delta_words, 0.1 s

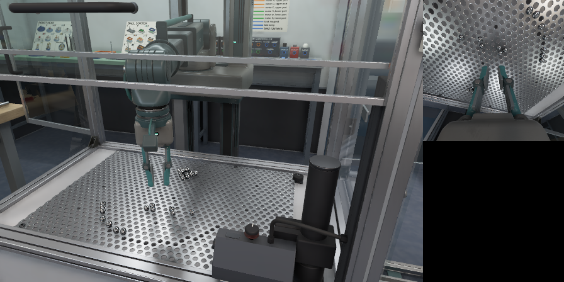R -114 322 556, 0 100 0, -99 0 -15, 19. Camera 382, 0 39 92, 100 0 0

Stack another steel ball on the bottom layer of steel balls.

R left 19 up 1 near 48 ccw 13 open 1
